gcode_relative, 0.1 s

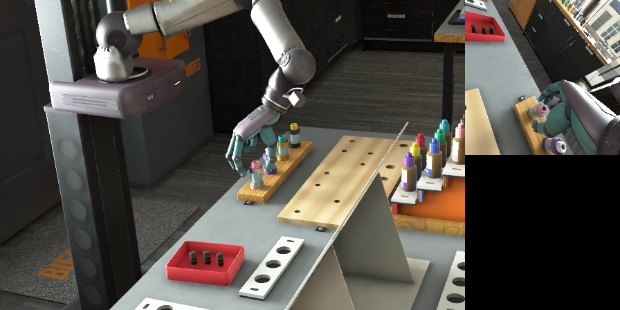R 511 -158 64, 3 0 -100, -78 -62 -2, 42, tips 15 18 124, 23 75 125, 6 75 125, -10 40 66, -21 39 59. Base. Camera 1266 -1505 733, -48 79 -38, 87 49 -8

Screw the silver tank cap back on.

G91 G1 X-0.6 Y-0.5 Z-0.7 A-0.1 B0.0 C0.4 S42.2
